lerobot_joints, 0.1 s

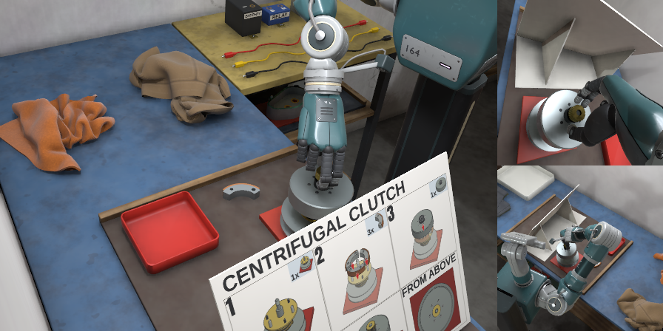R joints 135 18 -139 122 71 -18 68, 454 50 163, 0 0 -100, 67 74 0, 39, tips 15 20 124, 24 74 125, 6 73 125, -10 40 66, -21 40 59. Torso joints 630. Base. Camera 1025 413 743, -54 -52 -66, -73 68 6
{"j1.pos": 135.3, "j2.pos": 17.8, "j3.pos": -139.5, "j4.pos": 121.6, "j5.pos": 70.5, "j6.pos": -18.4, "j7.pos": 68.3, "grip.pos": 41, "thumb_x.pos": 15.3, "thumb_y.pos": 19.6, "thumb_z.pos": 124.1, "index_x.pos": 23.5, "index_y.pos": 73.6, "index_z.pos": 125.5, "middle_x.pos": 6.4, "middle_y.pos": 73.4, "middle_z.pos": 124.9, "ring_x.pos": -9.8, "ring_y.pos": 40.3, "ring_z.pos": 65.9, "little_x.pos": -21.1, "little_y.pos": 39.6, "little_z.pos": 59.0, "t1.pos": 630.1, "forward.pos": 0.0, "left.pos": 0.0, "turn_left.pos": 0.0}

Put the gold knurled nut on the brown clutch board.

{"j1.pos": 131.8, "j2.pos": 17.9, "j3.pos": -132.1, "j4.pos": 124.3, "j5.pos": 63.7, "j6.pos": -37.9, "j7.pos": 92.2, "grip.pos": 41, "thumb_x.pos": 15.2, "thumb_y.pos": 19.7, "thumb_z.pos": 124.0, "index_x.pos": 23.3, "index_y.pos": 74.2, "index_z.pos": 125.6, "middle_x.pos": 6.4, "middle_y.pos": 73.6, "middle_z.pos": 125.0, "ring_x.pos": -9.9, "ring_y.pos": 40.3, "ring_z.pos": 65.1, "little_x.pos": -21.7, "little_y.pos": 39.6, "little_z.pos": 58.4, "t1.pos": 630.9, "forward.pos": -0.1, "left.pos": 0.0, "turn_left.pos": 0.0}
